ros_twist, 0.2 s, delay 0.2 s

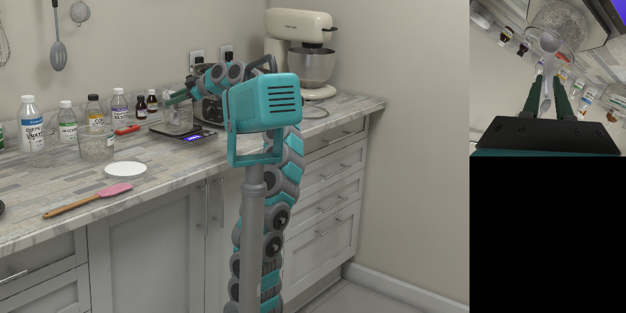R 586 -217 1028, 89 14 -44, -34 84 -43, 22. Camera -828 1163 1528, 60 -73 -33, -77 -64 2

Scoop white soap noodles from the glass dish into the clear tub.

twist: {linear: {x: 0.000, y: 0.000, z: 0.000}, angular: {x: 0.00, y: 0.00, z: 0.00}}
gripper: {position: 0.000}
